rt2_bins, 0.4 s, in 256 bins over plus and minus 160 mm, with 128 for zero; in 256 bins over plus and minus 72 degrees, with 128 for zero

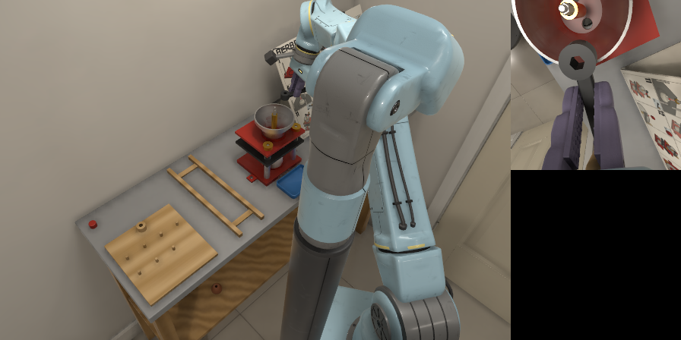R 617 292 1051, -16 20 -97, 76 65 1, 11. Base. Camera -264 200 1705, 65 15 -74, 22 -98 0

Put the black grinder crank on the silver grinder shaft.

0 113 147 131 127 128 152 255 128 128 128
